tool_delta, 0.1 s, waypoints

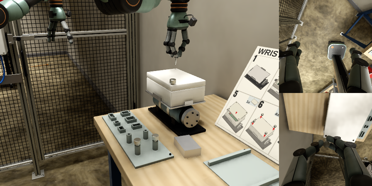R 140 164 880, 0 100 0, -81 0 -59, 8, tips 0 -13 145, 12 10 146, -12 15 146. L -381 142 1144, 0 100 0, 82 0 -57, 126, tips 0 75 145, 12 -74 147, -12 -74 147. Base. Camera 384, 0 34 94, 100 1 0

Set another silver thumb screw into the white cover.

R499499505500500500492t500514494i500491497m500486494 L501501500500500500500 B501501500
